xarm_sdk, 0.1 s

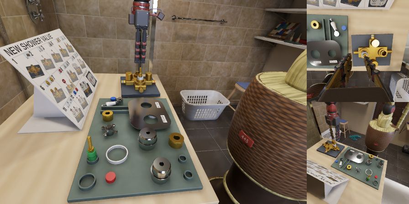R 527 -375 191, 1 -1 -100, -1 -100 1, 38. Camera 631 310 372, -23 -83 -51, -97 22 8
arm.set_servo_cartesian([527.0, -375.3, 191.2, 179.7, -0.5, -0.6])
arm.set_gripper_position(247)

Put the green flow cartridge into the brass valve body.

arm.set_servo_cartesian([544.8, -336.1, 188.7, 180.0, -0.4, -1.2])
arm.set_gripper_position(267)
